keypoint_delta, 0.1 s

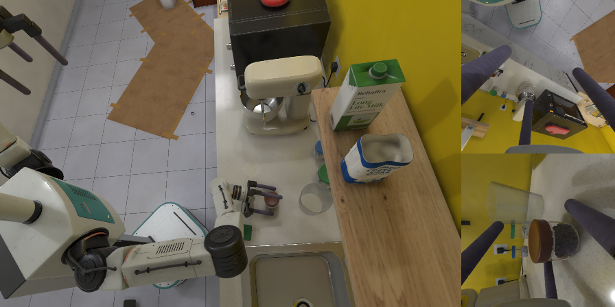R 54 1053 216, 95 27 -15, -27 48 -83, 116. L -551 410 435, 0 100 0, -74 0 68, 116. Camera 2013, -12 91 39, 99 13 0

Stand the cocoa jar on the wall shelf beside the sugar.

R506500499500500501501501501 L500500500
